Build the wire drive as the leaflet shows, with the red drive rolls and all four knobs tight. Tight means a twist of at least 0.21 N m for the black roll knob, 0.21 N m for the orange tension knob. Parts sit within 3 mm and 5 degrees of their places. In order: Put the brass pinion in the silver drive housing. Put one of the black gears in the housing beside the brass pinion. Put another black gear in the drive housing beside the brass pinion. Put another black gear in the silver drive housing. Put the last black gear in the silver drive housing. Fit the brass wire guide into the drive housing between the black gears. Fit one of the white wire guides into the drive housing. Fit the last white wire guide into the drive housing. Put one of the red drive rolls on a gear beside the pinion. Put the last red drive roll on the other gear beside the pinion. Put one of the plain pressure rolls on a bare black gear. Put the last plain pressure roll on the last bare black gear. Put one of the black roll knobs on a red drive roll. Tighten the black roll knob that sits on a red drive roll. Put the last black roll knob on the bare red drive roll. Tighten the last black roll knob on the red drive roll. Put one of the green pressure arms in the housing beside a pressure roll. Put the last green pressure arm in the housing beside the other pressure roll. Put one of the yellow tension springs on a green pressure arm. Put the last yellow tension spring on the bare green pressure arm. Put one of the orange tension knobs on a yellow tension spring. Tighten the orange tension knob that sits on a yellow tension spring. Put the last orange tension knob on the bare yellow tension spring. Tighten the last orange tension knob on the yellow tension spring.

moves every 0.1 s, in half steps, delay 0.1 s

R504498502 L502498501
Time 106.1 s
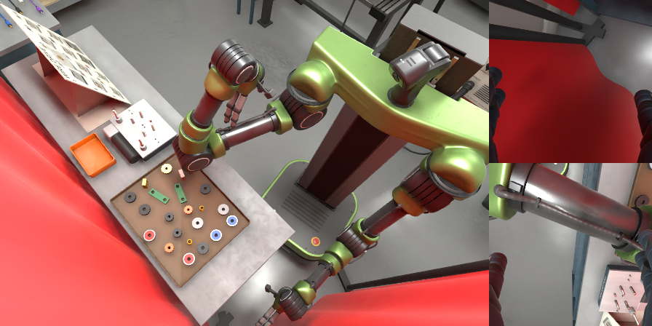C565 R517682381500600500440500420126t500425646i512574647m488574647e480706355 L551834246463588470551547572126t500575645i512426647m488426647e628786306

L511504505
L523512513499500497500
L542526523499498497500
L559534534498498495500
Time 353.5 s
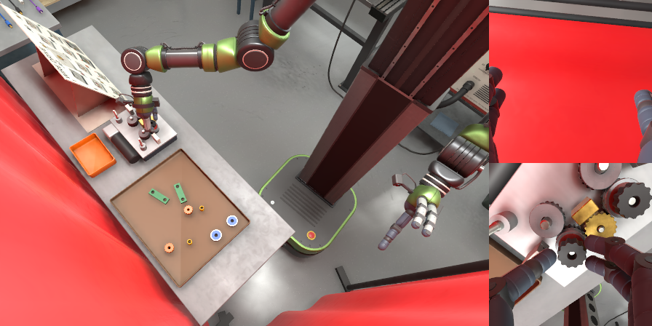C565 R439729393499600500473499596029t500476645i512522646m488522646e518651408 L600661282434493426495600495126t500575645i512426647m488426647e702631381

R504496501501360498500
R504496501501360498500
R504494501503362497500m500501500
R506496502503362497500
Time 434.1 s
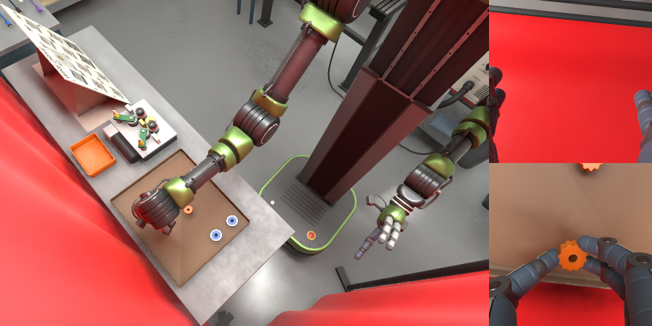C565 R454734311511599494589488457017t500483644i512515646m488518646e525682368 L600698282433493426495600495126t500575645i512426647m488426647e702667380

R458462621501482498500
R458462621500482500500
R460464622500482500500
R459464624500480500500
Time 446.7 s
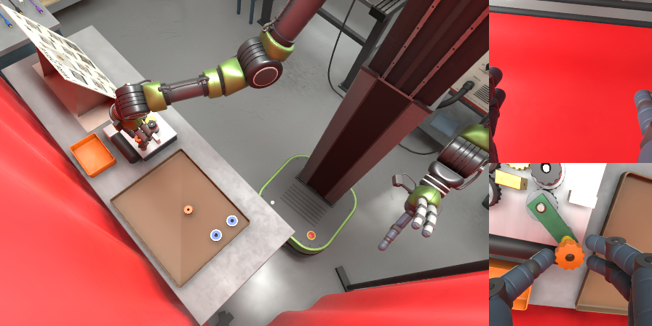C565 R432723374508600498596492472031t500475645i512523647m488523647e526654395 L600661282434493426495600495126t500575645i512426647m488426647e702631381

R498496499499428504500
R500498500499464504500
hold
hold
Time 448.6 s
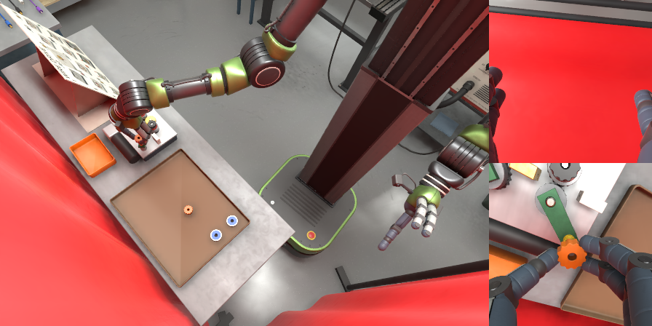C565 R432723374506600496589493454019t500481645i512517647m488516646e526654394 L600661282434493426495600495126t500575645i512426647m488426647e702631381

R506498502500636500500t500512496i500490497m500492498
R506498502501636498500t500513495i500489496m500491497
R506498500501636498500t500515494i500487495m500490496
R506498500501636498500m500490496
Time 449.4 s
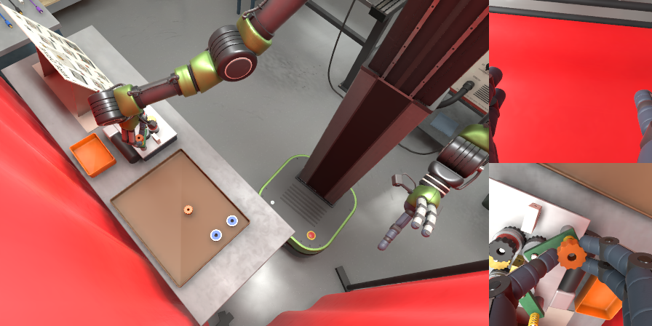C565 R432723374496600493450492414018t500482645i512517647m488516646e504638387 L600661282433493426495600495126t500575645i512426647m488426647e702631381

R505496498501636498500
R505496498499636497500
R503496497498636499500
R504498495498636499500
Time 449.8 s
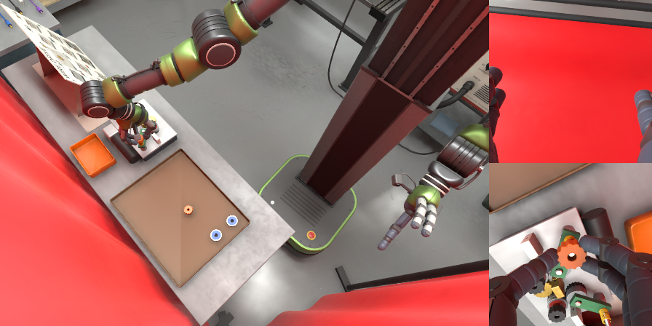C565 R433723374493600498403493477018t500482645i512517647m488516646e496631390 L600661282433493426495600495126t500575645i512426647m488426647e702631381

R501498496500634500500
R501498496500634500500
R501498496498636499500
R499498496497636501500
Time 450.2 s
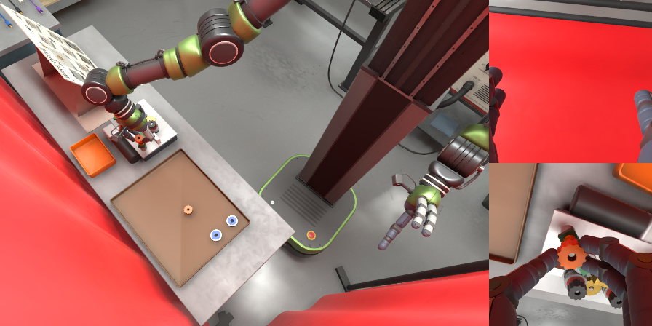C565 R433723374494600505416493554018t500482645i512517647m488516646e502637395 L600661282434493426495600495126t500575645i512426647m488426647e702631381

R499498497497636501500
R499498497500636500500
R499498497498636499500
R498498499499636502500
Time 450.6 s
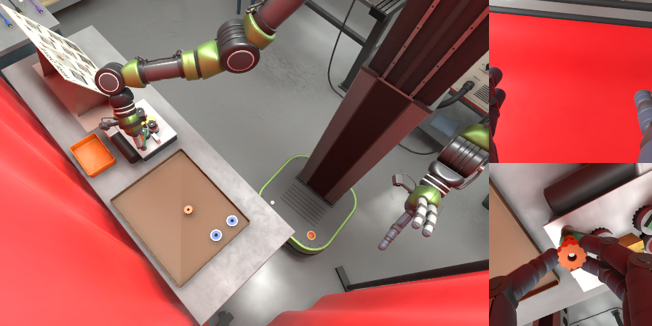C565 R432723373499600507482493598018t500482645i512517647m488516646e513647399 L600661282434493426495600495126t500575645i512426647m488426647e702631381

R498498499499636502500
R500498500499636502500
R499498502499634502500
R499498502499622502500
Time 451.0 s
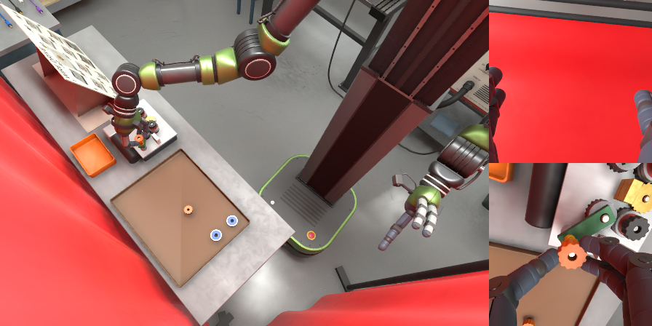C565 R432723373505600506559493580018t500482645i512517647m488516646e524654400 L600661282434493426495600495126t500575645i512426647m488426647e702631381

R499498502499602502500
R500496500499566502500
R500496500499534502500
hold
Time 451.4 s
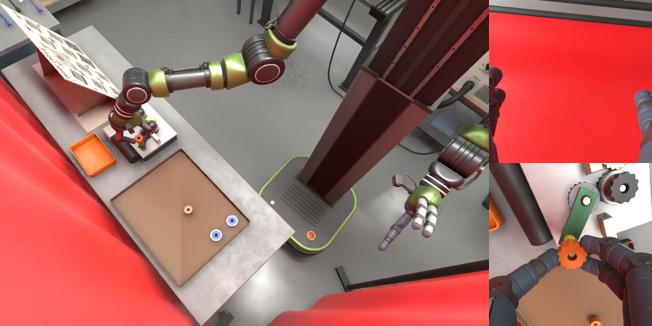C565 R432723374506600503589493545018t500482645i512517647m488516646e528655399 L600661282434493426495600495126t500575645i512426647m488426647e702631381

hold
hold
R502498501500496500500t500511496i500490497m500492497
R502498501500494500500t500504499i500496499m500497499
R502498501500492500500t500499500i500501500m500501500
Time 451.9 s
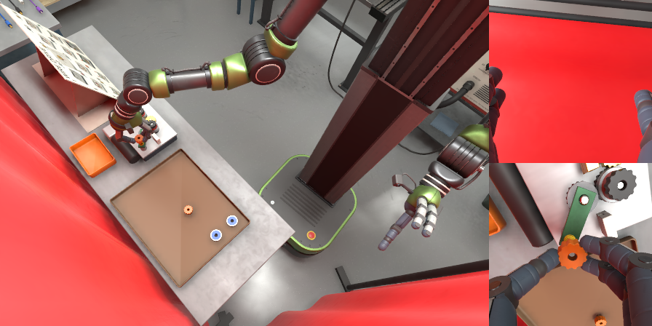C565 R432723374506600502589494544018t500482645i512518647m488516646e528655399 L600661282434493426495600495126t500575645i512426647m488426647e702631381

R502498501500486500500t500498500i500502500m500502500
R502498501500458500500t500497500i500503500m500503500
R504498501500424500500t500496500i500503500m500504500
R504498499500390500500
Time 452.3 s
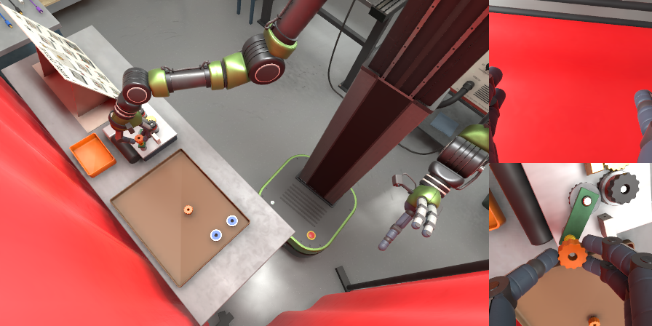C565 R432723374506600504582493557024t500479645i512521647m488519646e527655399 L600661282434493426495600495126t500575645i512426647m488426647e702631381

R505498498500370500500i500503500m500503500
R503498499500358500500m500502500
R503498499498354499500t500499500
R503498499498354499500m500501500
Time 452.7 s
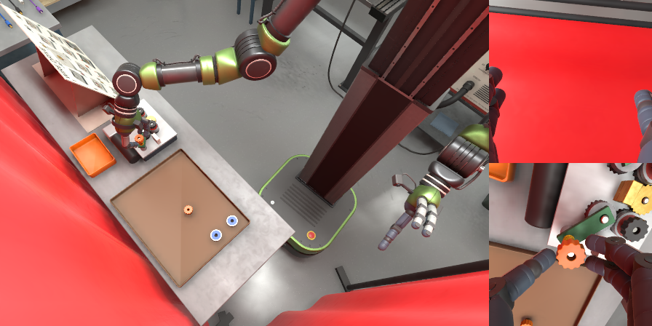C565 R432723374501600508520492598030t500476645i512524647m488522646e518650400 L600661282434493426495600495126t500575645i512426647m488426647e702631381

R504498499498356499500i500500499
R506496500500356500500
R506496502501356498500
R506496502501354498500
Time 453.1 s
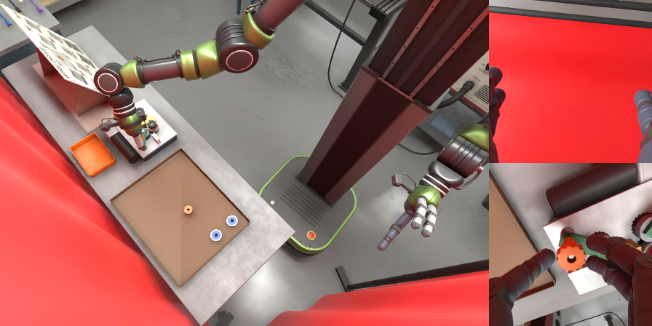C565 R432723374494600505439492579031t500476645i512524646m488523646e505641397 L600661282434493426495600495126t500575645i512426647m488426647e702631381

R506496502501354498500
R506496502501354498500
R505496504503356499500
R505496504502356501500
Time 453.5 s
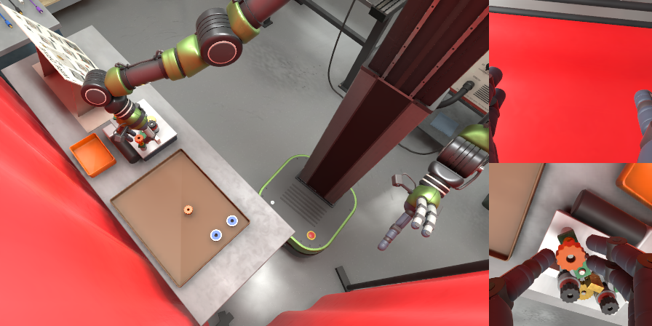C565 R432723374492600499400492504031t500476645i512524646m488523646e496631391 L600661282434493426495600495126t500575645i512426647m488426647e702631381

R505498504502356501500
R503498503502354501500
R501498503504354501500
R499498502503354503500
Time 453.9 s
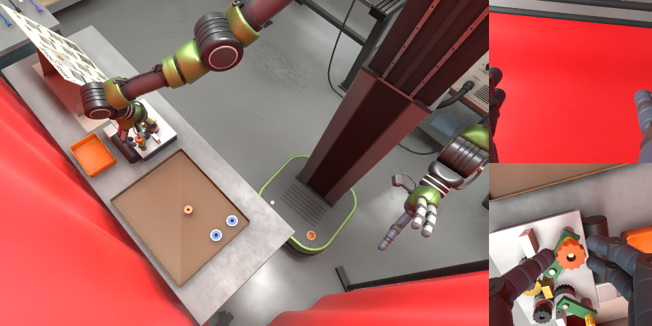C565 R432723374496600493432492427031t500476645i512524646m488523646e502636388 L600661282434493426495600495126t500575645i512426647m488426647e702631381

R499498502501356503500
R499498502501356503500
R499498502501356503500
R500498500501354504500
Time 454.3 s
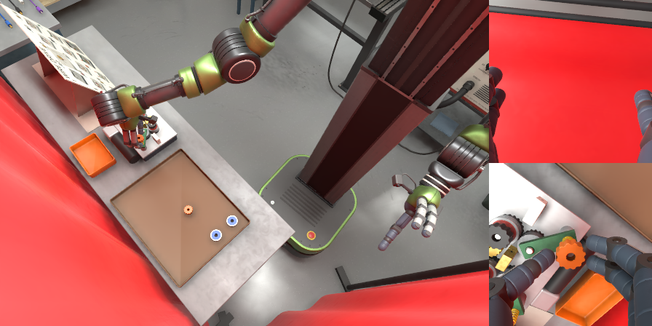C565 R432723374502600492511492401031t500476645i512524646m488523646e514646389 L600661282434493426495600495126t500575645i512426647m488426647e702631381

R500498500501354504500
R501498498501354504500
R501498498499358504500
R501498498499370504500
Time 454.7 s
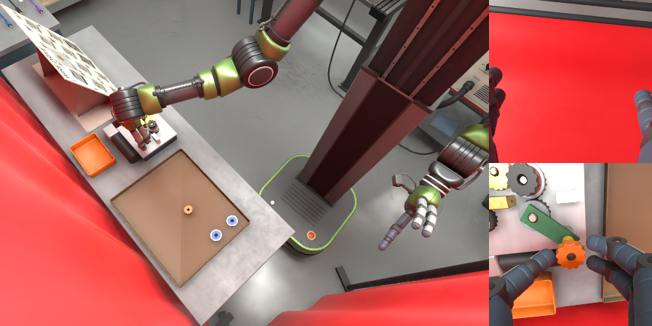C565 R432723374507600496583492445031t500476645i512524646m488523646e525653394 L600661282434493426495600495126t500575645i512426647m488426647e702631381

R498498499499388504500
R498498499499426504500
hold
hold
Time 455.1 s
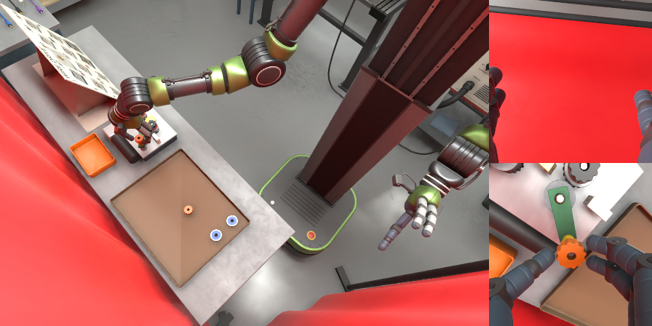C565 R432723374507600501600493502031t500476645i512524646m488523646e528655397 L600661282434493426495600495126t500575645i512426647m488426647e702631381

hold
hold
Rt500505500i500496500m500495500
hold
hold
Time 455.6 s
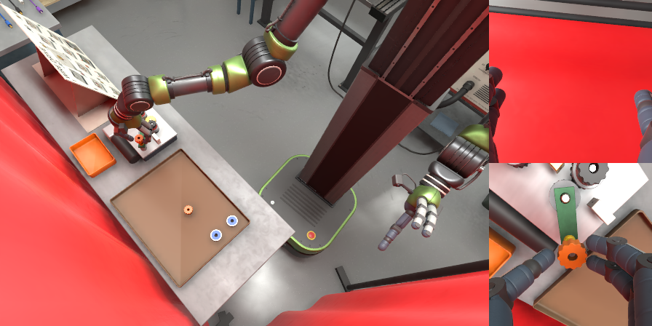C565 R432723374507600500600493504027t500478645i512522646m488521646e528655397 L600661282434493426495600495126t500575645i512426647m488426647e702631381

Rt500505500i500496500m500495500
Rt500505500i500496500m500495500
Rt500499500i500496500m500501500
Rt500501499i500501500m500498499
R502498501t500507498i500496499m500494498
Rt500513495i500493497m500490496
Rt500514495i500491497m500489497
R502498501500518500500i500491497
R504496501500550500500i500491497m500489496
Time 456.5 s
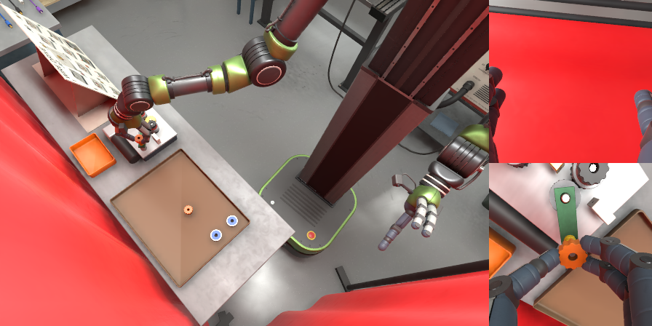C565 R432723374507600500600493503018t500483645i512518646m488517646e528655397 L600661282434493426495600495126t500575645i512426647m488426647e702631381

R506498502500586500500m500489496
R506498502500612500500t500510496i500493498m500491497
R505498504500628500500t500512496i500492498m500491497
R506498502500636500500t500514495i500491497m500489496
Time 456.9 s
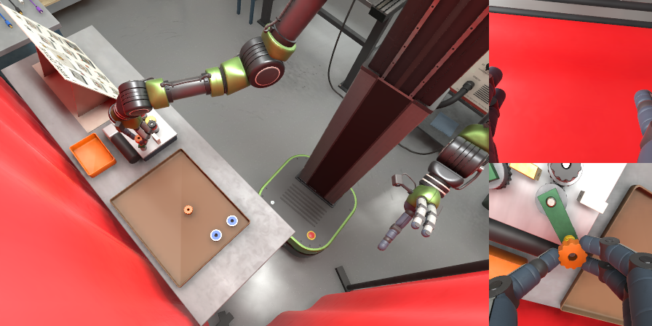C565 R432723374507600496589492455017t500482645i512517646m488517646e525653394 L600661282434493426495600495126t500575645i512426647m488426647e702631381

R506498502502638501500t500515494
R506498500503638499500
R506496500503636499500
R506496500501636498500
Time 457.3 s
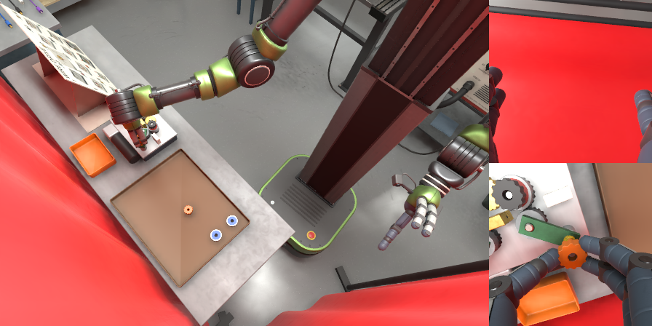C565 R432723374501600492529492404017t500483645i512517646m488516646e515646389 L600661282434493426495600495126t500575645i512426647m488426647e702631381

R507498498501636498500
R505496498499638497500
R505496498499638497500
R505496498499638497500
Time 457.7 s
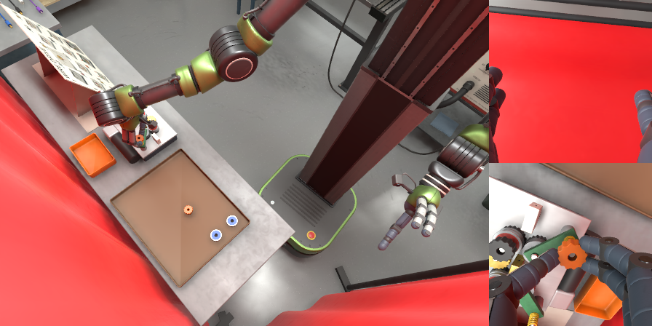C565 R432723374495600493451492413017t500483645i512517646m488516646e503637388 L600661282433493426495600495126t500575645i512426647m488426647e702631381

R504496495499636497500
R504496495499636497500
R502496494499638497500
R501496496498638499500
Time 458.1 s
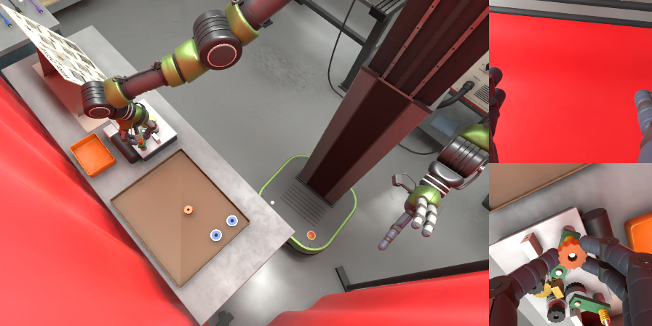C565 R433723374492600499403492476017t500483645i512517646m488516646e497631390 L600661282434493426495600495126t500575645i512426647m488426647e702631381

R499496496498638499500
R499498496496636501500
R499498496496636501500
R499496497497638501500
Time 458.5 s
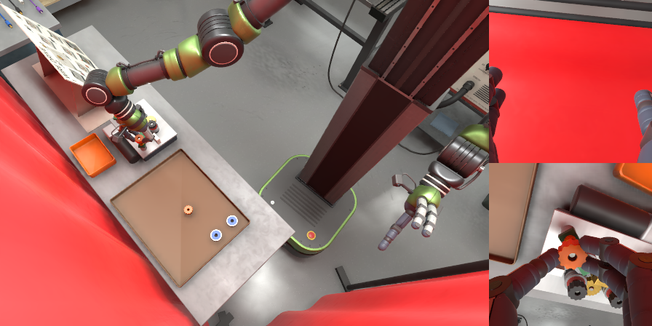C565 R433723374494600505416492554017t500483645i512517646m488516646e503638396 L600661282434493426495600495126t500575645i512426647m488426647e702631381

R499496497497638501500
R498498499497638501500
R498498499497636501500
R498498499499636502500
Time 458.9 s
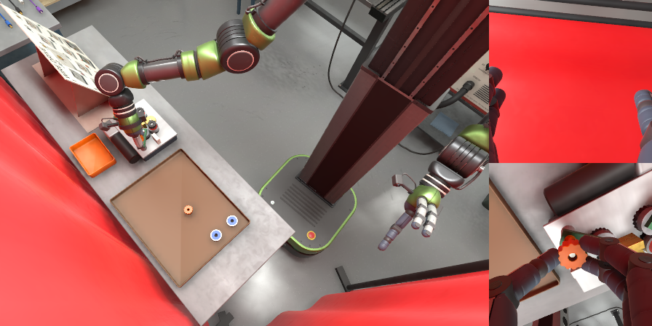C565 R432723373499600507482493598017t500483645i512517646m488516646e515648399 L600661282434493426495600495126t500575645i512426647m488426647e702631381

R497498501499636502500
R499498502499636502500
R499496502499628502500
R499496502499614502500
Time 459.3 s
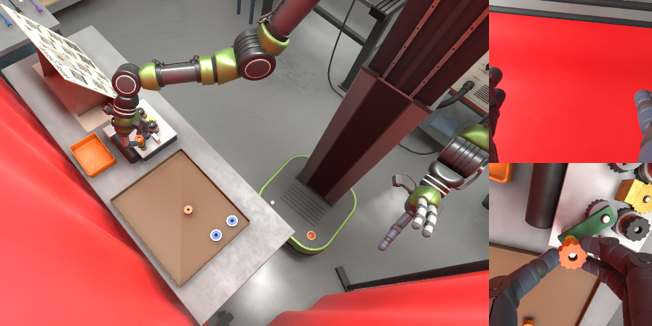C565 R432723373505600506559492580017t500483645i512517646m488516646e525654399 L600661282434493426495600495126t500575645i512426647m488426647e702631381

R499496502499586502500
R502496501499550502500
R502496501
Rt500514495i500490496
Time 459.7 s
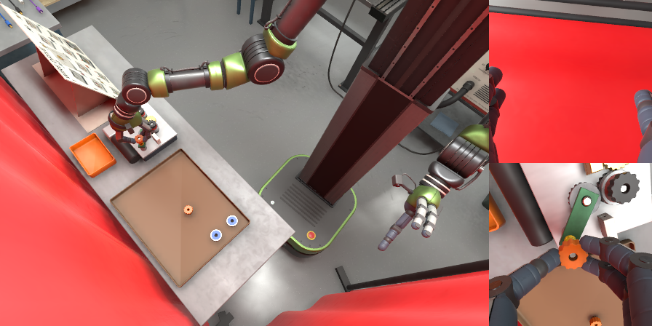C565 R432723374506600503589493545017t500483645i512517646m488517646e528655399 L600661282434493426495600495126t500575645i512426647m488426647e702631381

Rt500511496i500492497m500490497
Rt500509497i500493497m500492497
R502496501500498500500t500505499i500496499m500496499
R502496501500494500500t500501500i500499500m500499500
R502498501500490500500t500499500i500501500m500501500
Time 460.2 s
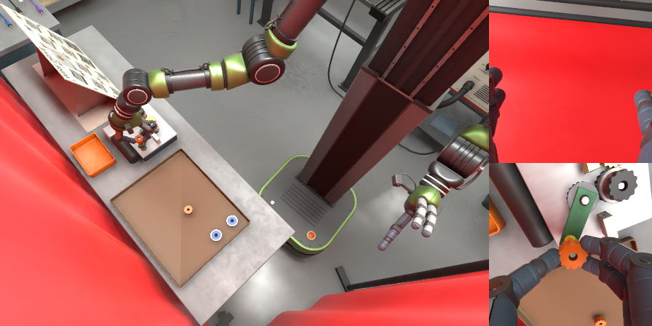C565 R432723374506600503589493544018t500482645i512518646m488517647e528655399 L600661282434493426495600495126t500575645i512426647m488426647e702631381

R502498501500488500500t500498500i500502500m500502500
R502498501500472500500t500496499i500504499m500504499
R504498499500442500500i500504500
R504498499500410500500i500503500m500504500
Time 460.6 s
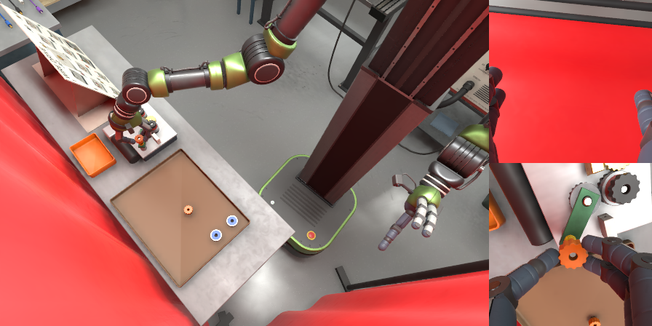C565 R432723374506600504584493554024t500479645i512521646m488520647e527655399 L600661282434493426495600495126t500575645i512426647m488426647e702631381

R504500499500382500500t500498500i500501500
R504500499500368500500i500501500
R503498499497360501500t500498501
R505498498498360499500
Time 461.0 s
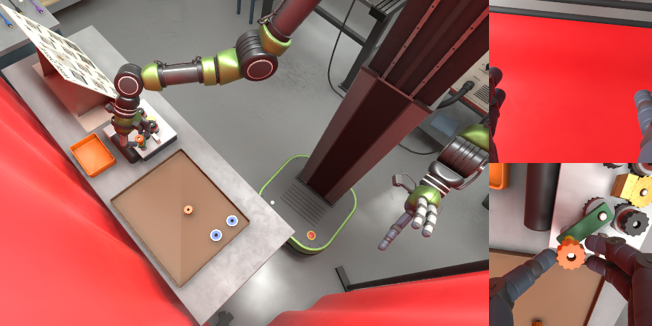C565 R432723374502600508531492595029t500477645i512523646m488523647e519651400 L600661282434493426495600495126t500575645i512426647m488426647e702631381

R504496499498360499500
R504496499498360499500
R504496501498360499500
R506496502501360498500
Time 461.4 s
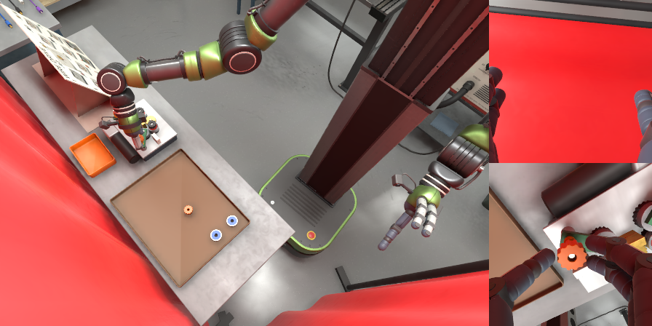C565 R432723373496600506450493586031t500476646i512523646m488523647e507642398 L600661282434493426495600495126t500575645i512426647m488426647e702631381

R506496502501360498500
R506496502503360499500
R506496502502360501500
R505498504502360501500
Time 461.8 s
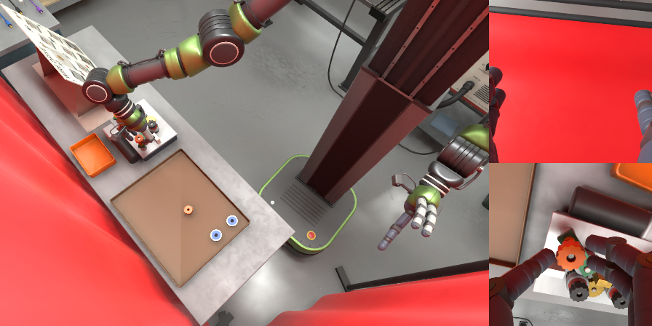C565 R432723374493600501402493521031t500476646i512523646m488523647e497632392 L600661282434493426495600495126t500575645i512426647m488426647e702631381

R503498503502358501500
R503496503502358501500
R501496503502358501500
R501498503502368501500
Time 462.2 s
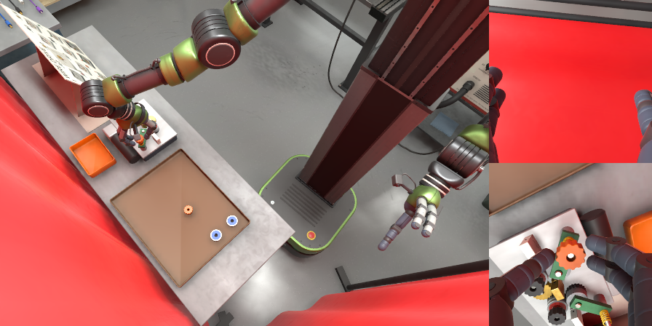C565 R432723374494600494420492441031t500476646i512523646m488523647e500634388 L600661282434493426495600495126t500575645i512426647m488426647e702631381

R501498503502382501500
R501498503502410501500
R502498501501448503500
hold
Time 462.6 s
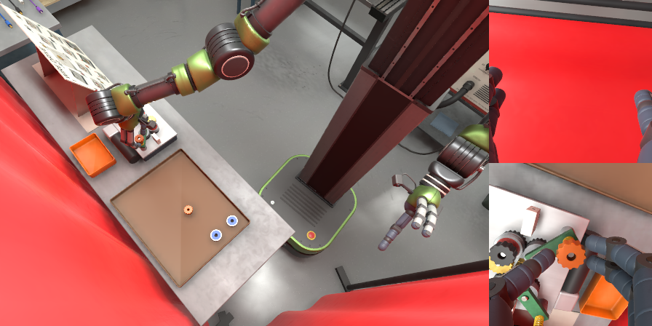C565 R432723374499600492473492404031t500476646i512523646m488523647e507640388 L600661282434493426495600495126t500575645i512426647m488426647e702631381

R502500501501496503500
hold
R502498501
Rt500505500i500496501m500495500
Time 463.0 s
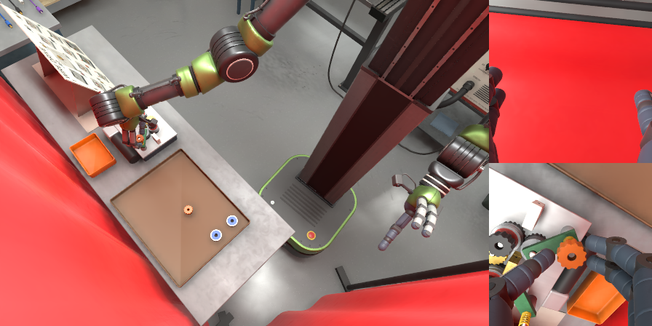C565 R432723374498600493477493403031t500476646i512523646m488523647e508641387 L600661282434493426495600495126t500575645i512426647m488426647e702631381

hold
Rt500505500i500496500m500495500
Rt500505500i500494500m500495500
Rt500501500i500494500m500495500
